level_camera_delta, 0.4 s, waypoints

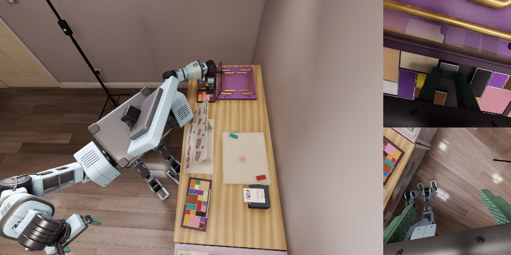R -438 780 42, 0 100 0, -73 0 -69, 110. L 58 1283 1136, 0 100 0, -5 0 -100, 28. Base. Camera 1310, -6 86 51, 100 7 0

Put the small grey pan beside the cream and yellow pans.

R500499500500500500500 L504501504501499500496 B500500500
